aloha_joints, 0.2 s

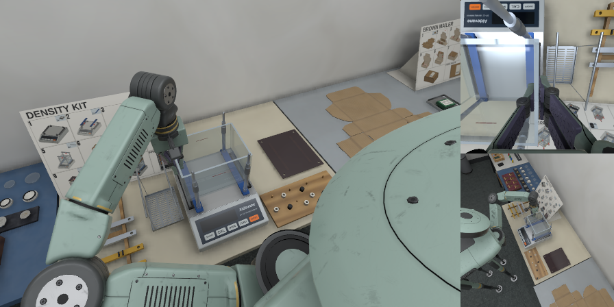R joints -64 106 64 112 63 105 138, 621 20 1010, -1 -3 -100, 24 97 -3, 5. Torso joints 606. Base. Camera 207 156 1542, 51 -40 -76, -60 -80 1
[-1.114, 1.854, 1.118, 1.956, 1.094, 1.835, 2.404, 0.04, 0.606, 0.000, 0.000, 0.000]

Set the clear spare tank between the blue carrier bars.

[-1.115, 1.844, 1.114, 1.948, 1.083, 1.833, 2.409, 0.00, 0.606, 0.000, 0.000, 0.000]
